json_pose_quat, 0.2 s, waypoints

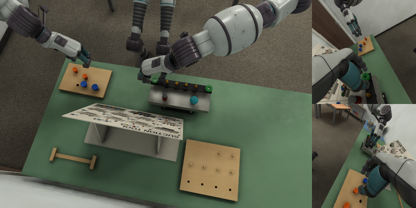R 610 -183 956, 0 0 -100, 17 99 0, 40, tips 22 28 153, 34 89 154, 9 88 155. L 627 155 933, -1 1 -100, -17 98 1, 31, tips 21 -32 153, 33 -83 154, 9 -84 154. Base. Camera 1054 271 1772, -35 -10 -93, -19 98 -3
{"right": {"position": [0.610, -0.183, 0.956], "rotation": [0.001, -0.084, -0.996, -0.001], "gripper": 0.040, "thumb": [0.022, 0.028, 0.153], "index": [0.034, 0.089, 0.154], "middle": [0.009, 0.088, 0.155]}, "left": {"position": [0.627, 0.155, 0.933], "rotation": [0.004, 0.087, -0.996, -0.005], "gripper": 0.031, "thumb": [0.021, -0.032, 0.153], "index": [0.033, -0.083, 0.154], "middle": [0.009, -0.084, 0.154]}, "base": [0.000, 0.000, 0.000]}

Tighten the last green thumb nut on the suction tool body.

{"right": {"position": [0.610, -0.184, 0.956], "index": [0.033, 0.089, 0.154]}, "left": {"position": [0.626, 0.155, 0.933], "rotation": [0.001, 0.244, -0.970, 0.000], "index": [0.033, -0.084, 0.155], "middle": [0.009, -0.083, 0.154]}}
